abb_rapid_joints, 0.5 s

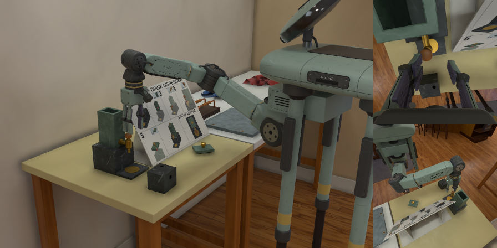R joints 8 109 -74 87 -74 106 -98, 640 328 185, 5 1 -100, 3 -100 0, 48. Torso joints 594. Base. Camera -508 1244 718, 65 -68 -34, -72 -69 0
MoveAbsJ [7.7,109.0,-73.8,87.1,-73.8,105.6,-97.9], vmax, fine, tool0;
g_MoveTo 47.7;
Set_torso [594.2];
Set_base [0.0,0.0,0.0];

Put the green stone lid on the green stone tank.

MoveAbsJ [25.9,111.6,-68.1,107.7,-67.0,104.5,-66.5], vmax, fine, tool0;
Set_base [-0.2,-0.2,0.0];
